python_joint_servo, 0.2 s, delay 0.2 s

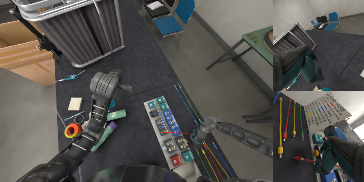R joints 6 85 -65 103 -81 63 22, 147 -445 88, 4 14 -99, -95 33 1, 12, tips 17 28 107, 18 66 108, 6 44 74, -10 40 66. L joints 20 1 -27 131 -7 -115 23, 450 91 419, 0 0 -100, -100 0 0, 11, tips 18 -28 106, 18 -65 107, 6 -43 75, -10 -41 66. Torso joints 507. Base. Head 0 69. Camera 216 0 895, 36 0 -93, 0 -100 0
right.servo_j([0.112, 1.475, -1.128, 1.793, -1.415, 1.102, 0.385])
right.gripper.move(0.012)
right.move_thumb(0.017, 0.028, 0.107)
right.move_index(0.018, 0.066, 0.108)
right.move_middle(0.006, 0.044, 0.074)
right.move_ring(-0.010, 0.040, 0.066)
left.servo_j([0.352, 0.021, -0.475, 2.284, -0.126, -2.010, 0.408])
left.gripper.move(0.011)
left.move_thumb(0.018, -0.028, 0.106)
left.move_index(0.018, -0.065, 0.107)
left.move_middle(0.006, -0.043, 0.075)
left.move_ring(-0.010, -0.041, 0.066)
torso.move(0.507)
base.move(0.000, 0.000, 0.000)
head.move(0.000, 1.200)

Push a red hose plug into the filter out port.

right.servo_j([0.101, 1.390, -1.134, 1.591, -1.397, 1.108, 0.248])
right.move_thumb(0.018, 0.028, 0.107)
right.move_index(0.017, 0.066, 0.108)
left.move_thumb(0.017, -0.028, 0.106)
